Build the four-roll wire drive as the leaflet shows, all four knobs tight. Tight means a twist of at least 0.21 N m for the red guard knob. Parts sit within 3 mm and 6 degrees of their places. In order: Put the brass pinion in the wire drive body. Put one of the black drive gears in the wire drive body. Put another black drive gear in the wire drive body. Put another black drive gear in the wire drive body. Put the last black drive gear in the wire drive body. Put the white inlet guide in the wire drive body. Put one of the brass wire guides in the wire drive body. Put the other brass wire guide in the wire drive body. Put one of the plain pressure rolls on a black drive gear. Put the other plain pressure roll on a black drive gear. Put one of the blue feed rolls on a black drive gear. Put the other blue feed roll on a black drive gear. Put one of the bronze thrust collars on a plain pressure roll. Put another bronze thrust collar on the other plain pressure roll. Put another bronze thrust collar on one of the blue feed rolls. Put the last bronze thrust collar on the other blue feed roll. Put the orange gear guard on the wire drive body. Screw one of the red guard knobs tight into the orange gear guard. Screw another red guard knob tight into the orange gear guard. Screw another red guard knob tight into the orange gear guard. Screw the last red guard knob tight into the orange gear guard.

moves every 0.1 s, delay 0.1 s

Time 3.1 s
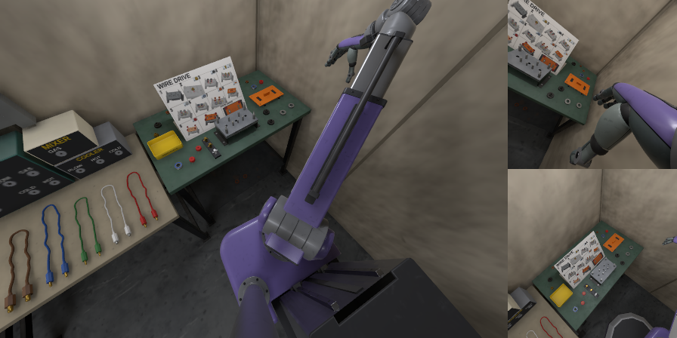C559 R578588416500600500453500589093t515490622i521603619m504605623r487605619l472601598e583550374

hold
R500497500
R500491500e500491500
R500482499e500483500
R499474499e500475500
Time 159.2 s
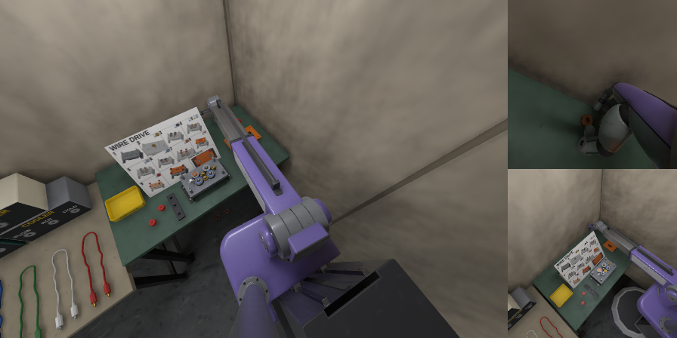C559 R433700471500600500463500593015t517524604i518572605m506536587r491531578l482532570e457645424

R500511500
R501508500
hold
hold
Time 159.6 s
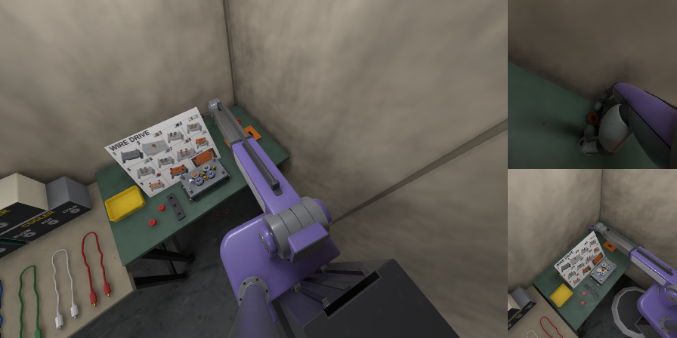C559 R433704471500600501463499593015t517524604i518571605m506536587r491531578l482532570e457649424

Ri499500500
hold
Rt500502500i499499500
Rt500505500i500496500
hold
R501500499i500496500
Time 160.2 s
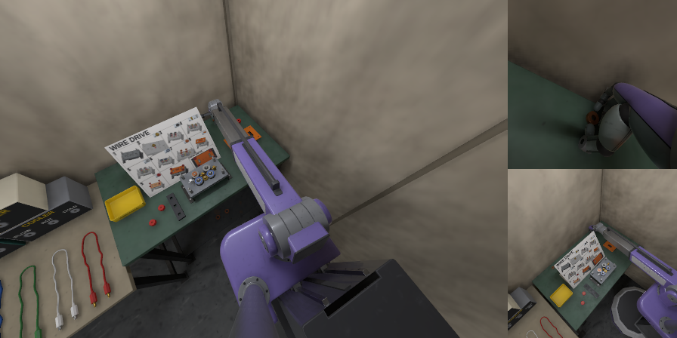C559 R433704471499600501463499593010t517528604i517569604m506536587r491531578l482532570e457649424

Rt500502500i500496500
Ri500496500
Rt501502500i501496500
R501500499t501499499i500499500r500500499
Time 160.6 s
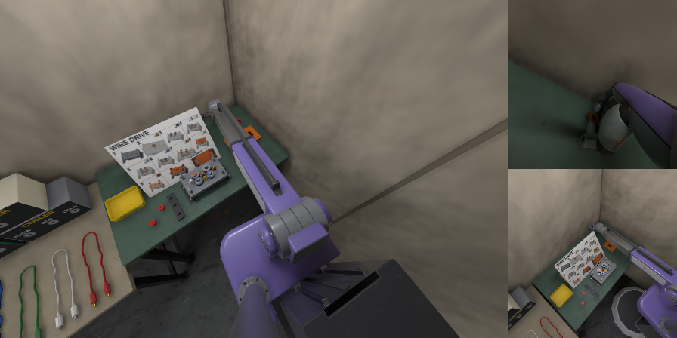C559 R433704471499600501463499593006t517529604i518565604m506536587r491531578l482532570e457649424

Rt500502499i500498499m500499497r500499497l501500499
Rt500505498i500495498m500498496r500499496l501499496
Ri501495498m500498496r500499496l502499496
Rt500506498i501494498m500498496r500499496l502499496
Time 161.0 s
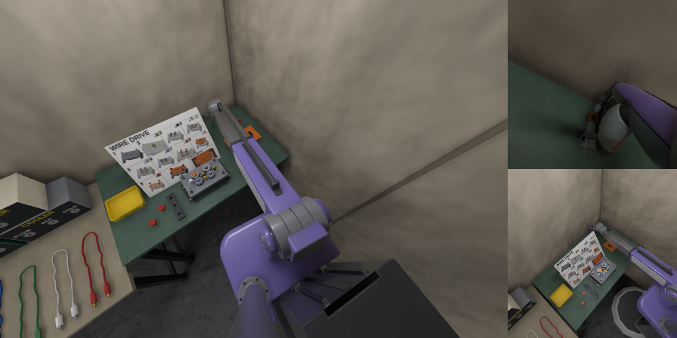C559 R433704471500600501463499593004t517530603i518564604m506534583r491530575l483531566e457649424

Ri501494498m500498496r500499496l501500496
Rm500499496r500499496l501499496
Rm500499496r500499496l501499496
Rm500499496r500499496l501500496
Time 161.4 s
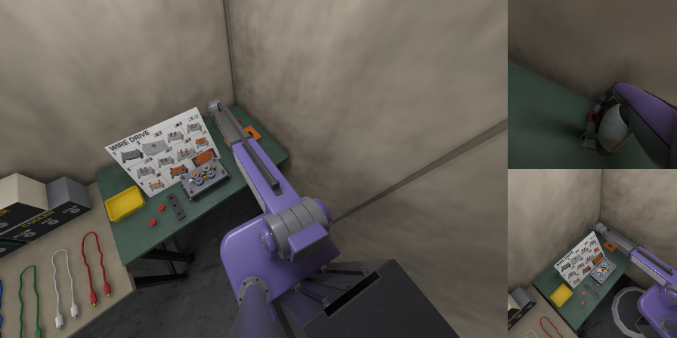C559 R433704471500600500463499593003t517531604i518564604m507533578r492529571l484530561e457649424

R501495500m500499496r500499496l500500497
R501486499m500499496r500499496
R507477494500497499500m500500496r500500496l500500498
R517470483500491498500t501507497i501493498
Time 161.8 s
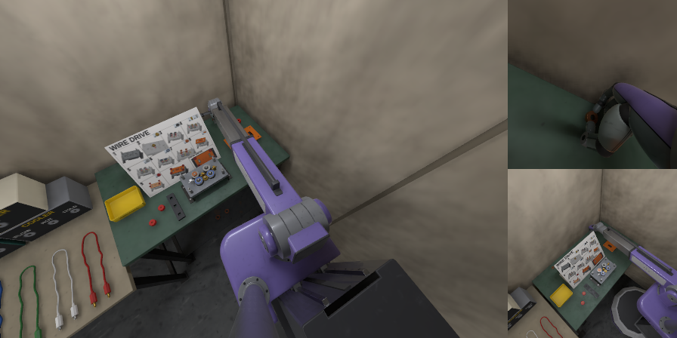C559 R433700470500600500462500593002t517531604i518563604m507532573r492528567l483530557e458645423

R529471471501485498500
R538476460501480498500i501494498m500501498r500500497
R544480453501476498500
R545482450500474497500
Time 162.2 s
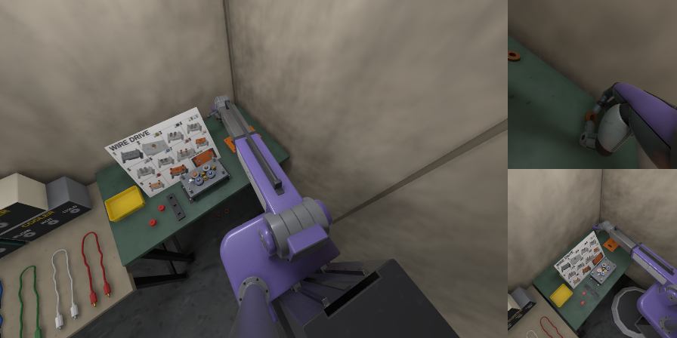C559 R449690454503600503437500578002t518531605i518563604m507533570r492528565l483531556e474636412

R542483447500472497500
R539483444500471497500
R533483441499470497500
R526482438498469496500
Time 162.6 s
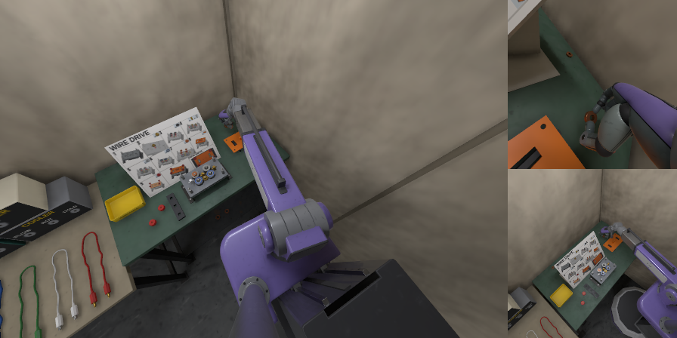C559 R463684432506600506412503548002t518531605i518563604m507533570r492528565l483531556e491630397

R517482434498467496500
R508483433498467496500
R497483433498467495500
R487483434497468495500
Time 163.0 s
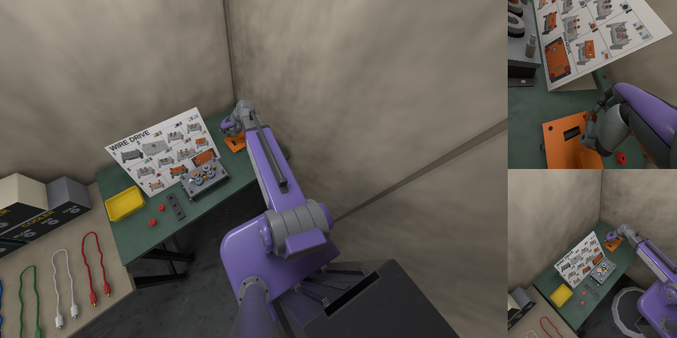C559 R465678410509599508401508512002t518531605i518563604m507533570r492528565l483531556e496623383

R478483435497469495500
R472483438497470495500
R467485440497472495500
R463489442496473495500t499507495r500501498
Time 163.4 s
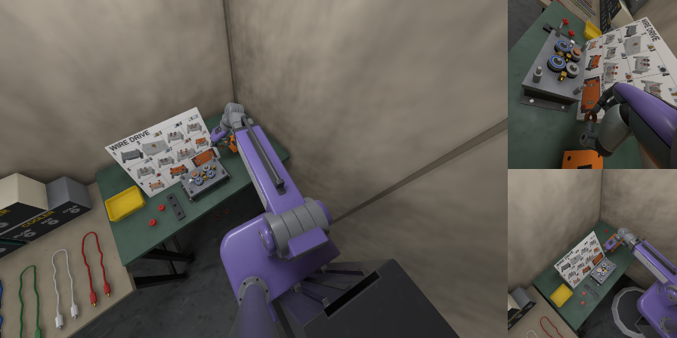C559 R455671386512599510405515472002t518531605i518563604m507533570r492528565l483531556e485617369

R463496446496475495500
R466506453497478496500
R474514464498483497500
R483518477498489498500
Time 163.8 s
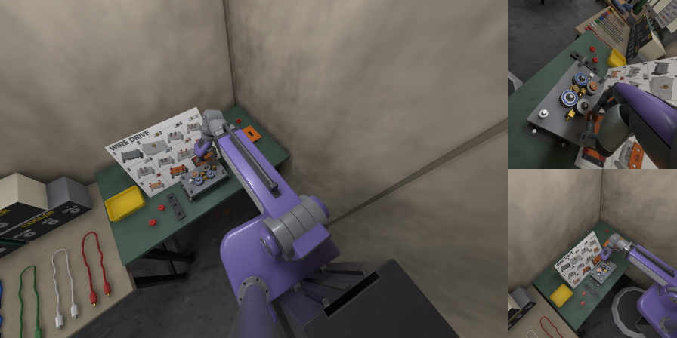C559 R442673368515598512418519446002t518531605i518563605m507533570r492529564l483531556e470617360

R491515488
R497508496499498500500
hold
hold
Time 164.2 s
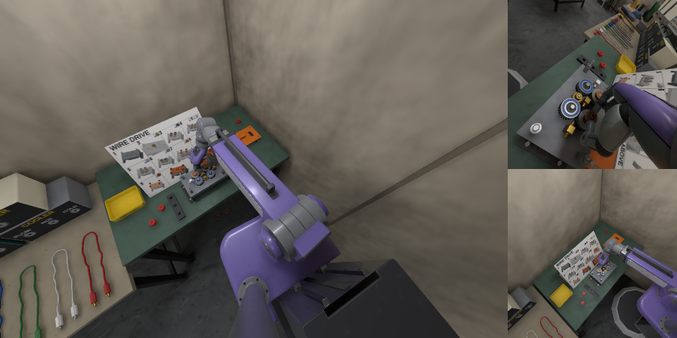C559 R440677365516598511421519441002t518531605i518563605m507533570r492529564l483531556e467620358

hold
R500500500
R500502501
R500503501
R501504500
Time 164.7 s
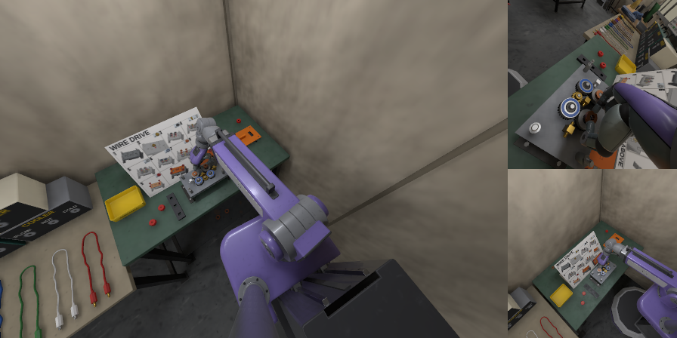C559 R440678365516598511421519441002t518531605i518563605m507533570r492529564l483531556e467621359

R501504500
R501505500
R501505500
R501505499
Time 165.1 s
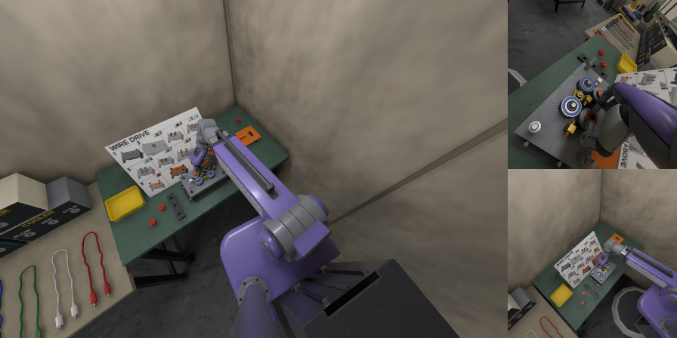C559 R440680365516598511421519441002t518531605i518563605m507533570r492529564l483531556e467623359

hold
hold
R501499500
hold
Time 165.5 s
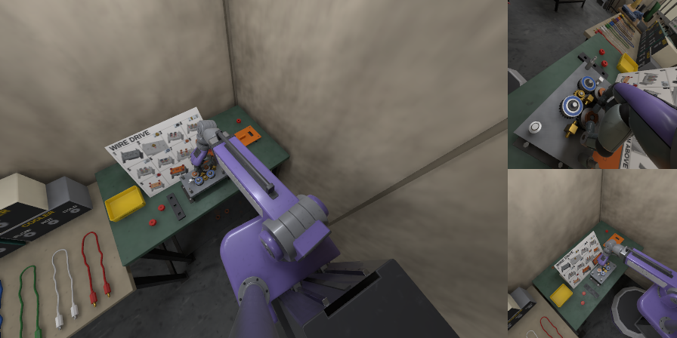C559 R440680365516598511421519441002t517531605i518563605m507533570r492529564l483531556e467623359

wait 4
Rt500505497i501496498r500500499
R500498500t500501500i500499500r500500499
Rt500499500i500501500r499500500l499500500
Rr499500500l500500499
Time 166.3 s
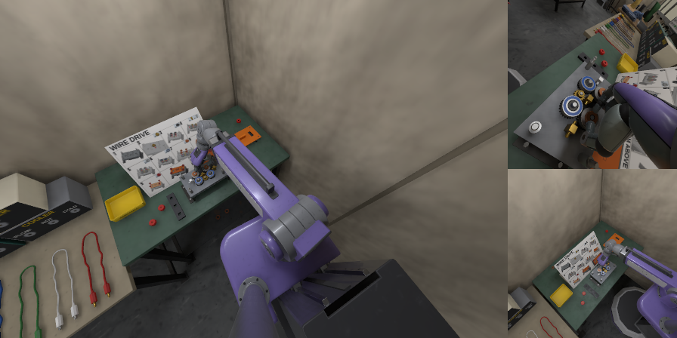C559 R439680365516598511421519441003t518531605i518564605m507533570r492529564l483531556e467623359

Rt500499499i500501500r500500499l501500500
Rt500498500i500501500r501500500l501500500
R502498500t500496500i499504500
R502496500500500501500t499495500i499506500m500501506r500500503l500500504
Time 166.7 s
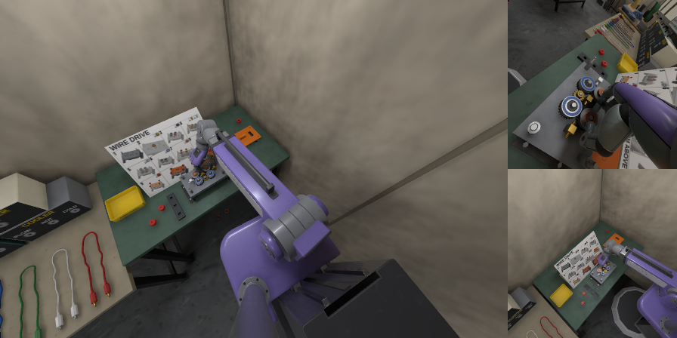C559 R439680365516598511421519441005t518529605i518565605m507533570r492529564l483531555e467623359

R503487503498501503500m500502509l500500505
R507478508497502505500m500502509r499502509l499501510
R520477525497507506500l499500507
R534483543497511506500m500501503r499501504l500500506
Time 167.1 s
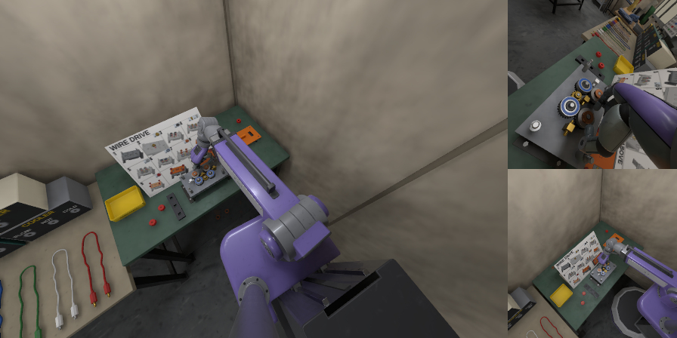C559 R442673369510599508418513444014t517524604i517571605m507535580r492530573l482531564e472618363

R542495556497514507500m500501503r500501503l500500505
R543504561497515507500m500501503r500501503
R539513564497516506500m500501503r500501503
R531517567497516505500m500501503l500501502
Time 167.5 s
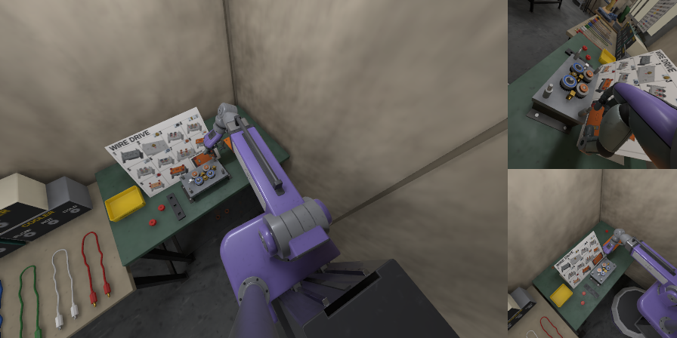C559 R457674391502600502408503461014t517524604i517571605m507536583r492531577l482531569e489621381

R515519568498514503500
R499519568499511501500m499500502l500501501
R483519564501509500500l500501501
R471518560501507500500m500500501
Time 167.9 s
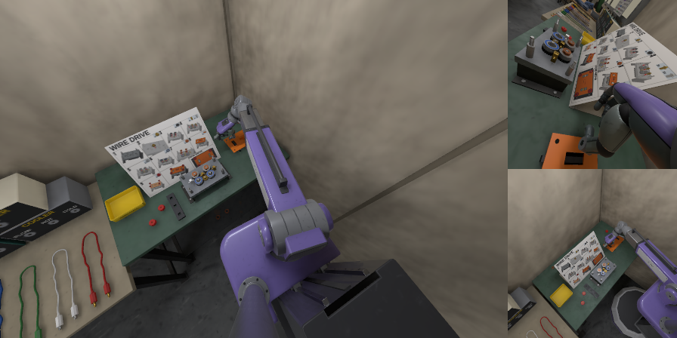C559 R460680414499600499403499474014t517524604i517571605m506536586r492532578l482532570e492628404

R463517556501506500500m500500501
R459517553501506500500
R459517548501506500500
R462515543501505500500
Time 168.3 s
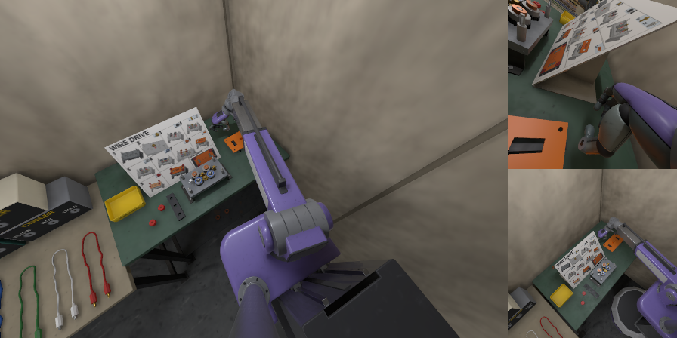C559 R446687435500600499402499482014t517524604i517571605m506536587r492532578l482532570e479635423

R470511532
R479507521502502501500
R489504510
R496501503
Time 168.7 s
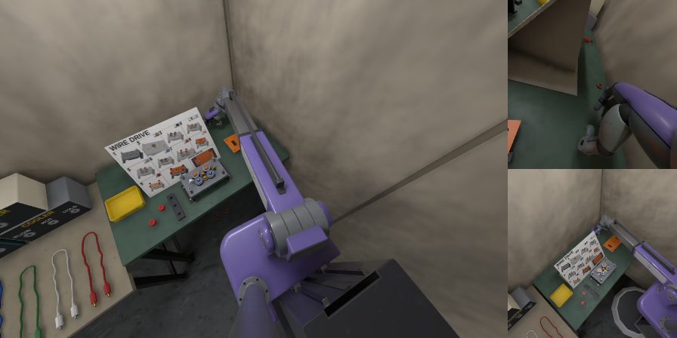C559 R435692447500600499401500486014t517524604i517571605m506536587r492532578l482532570e471638431

hold
R500499499500500500500
hold
R501499500
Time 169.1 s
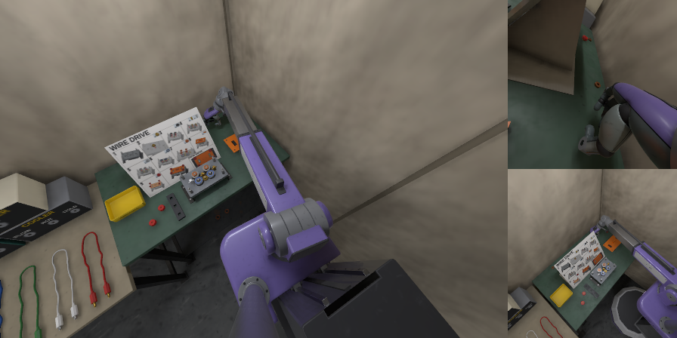C559 R435692447499600500401499487014t517524604i517571605m506536587r492532578l482532570e471638432

R500499499t500497500i499503500
R497499499t500494502i499507500
R492500498500500499500t499490503i499510503
R487500497t498490506i498510508
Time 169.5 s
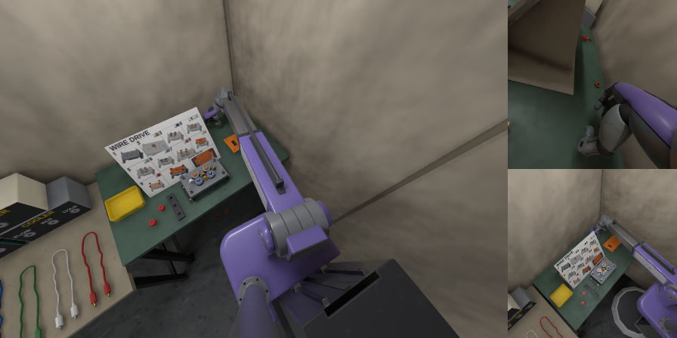C559 R434692447500600500401500487021t517520606i516576605m506536587r492532578l482532570e469638432

R483501496t499489512i499510513
R481501496t499490513i499510513
R479501496t498489510i500507508
R478501496t500489504i500507501
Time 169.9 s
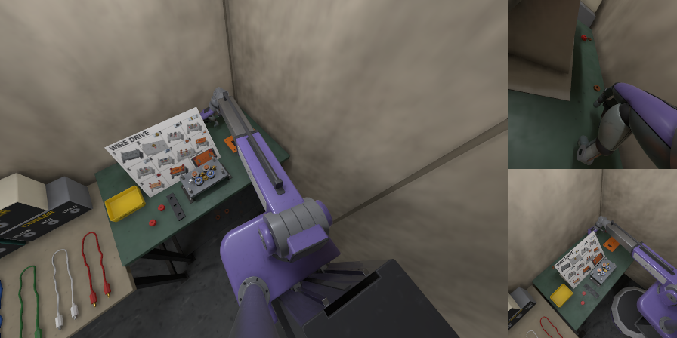C559 R427693446501600500401501486042t515506619i515590621m506536587r492532578l482532570e462639431

R479502496t501489501i501510498
R479502496t502489500i501510497
R480501496t501493500
R482500497t499496500
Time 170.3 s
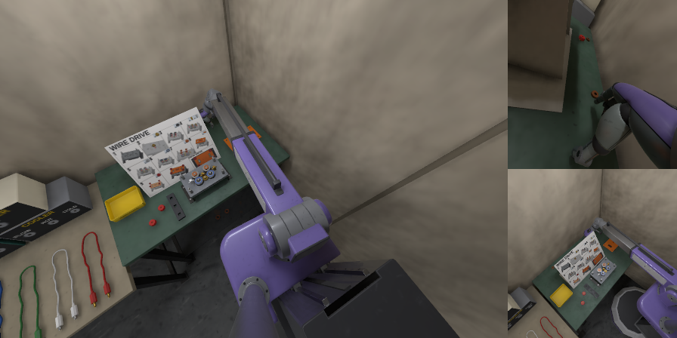C559 R417694445501600500401501487063t516491622i516602619m506536587r492532578l482532570e455640430

R484500497
R487501497
R490500498
R494500498
